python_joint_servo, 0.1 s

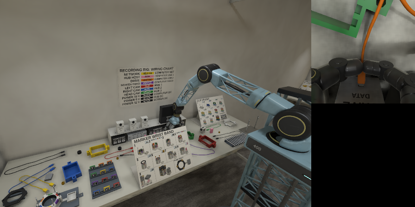R joints 82 71 -7 76 14 30 -98, 119 -791 818, 1 -7 -100, 100 5 1, 0, tips 0 -12 158, 30 96 175, 0 8 161, -30 95 176. Torso joints 690. Base. Camera 896 219 1636, -44 -81 -39, -88 46 5
arm.servo_j([1.426, 1.236, -0.120, 1.327, 0.242, 0.524, -1.716])
arm.gripper.move(0.000)
arm.move_thumb(0.000, -0.012, 0.158)
arm.move_index(0.030, 0.096, 0.175)
arm.move_middle(0.000, 0.008, 0.161)
arm.move_ring(-0.030, 0.095, 0.176)
torso.move(0.690)
base.move(0.000, 0.000, 0.000)

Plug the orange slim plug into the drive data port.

arm.servo_j([1.421, 1.231, -0.120, 1.335, 0.237, 0.500, -1.723])
arm.move_thumb(0.000, 0.001, 0.150)
arm.move_index(0.030, 0.094, 0.177)
arm.move_middle(0.000, -0.013, 0.146)
